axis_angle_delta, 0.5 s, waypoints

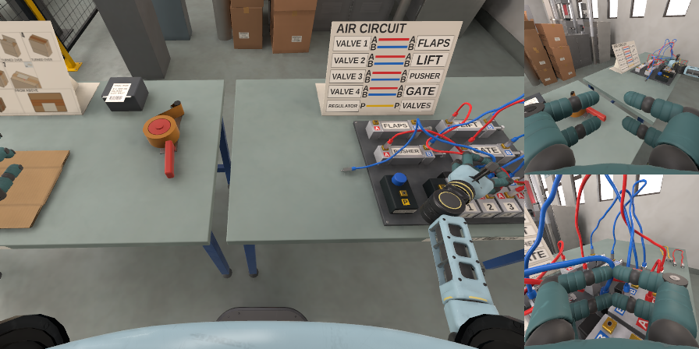R 490 -588 954, 58 -81 -5, -81 -59 0, 0, tips 19 -6 108, 19 8 110, -19 6 106, -19 -5 105. L 374 401 1164, 67 -71 -21, -73 -68 1, 26, tips 19 21 109, 19 -21 109, -19 -21 109, -19 21 109. Base. Head 0 57. Camera 122 1 1479, 54 0 -84, 0 -100 0

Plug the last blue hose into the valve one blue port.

right position: 0.3 0.0 -0.1; rotation: 0.94 -0.08 0.34 0.1; thumb: 0.0 0.9 -0.6; index: 0.0 -1.5 -1.2; middle: 0.0 -0.8 -0.6; ring: 0.0 0.7 -0.5
left position: 0.0 0.0 0.0; gripper: 2.7; thumb: 0.0 0.1 0.0; index: 0.0 -0.1 0.0; middle: 0.0 0.0 0.0; ring: 0.0 0.0 0.0
base: 0.0 0.0 0.0
head: -0.1 -0.1
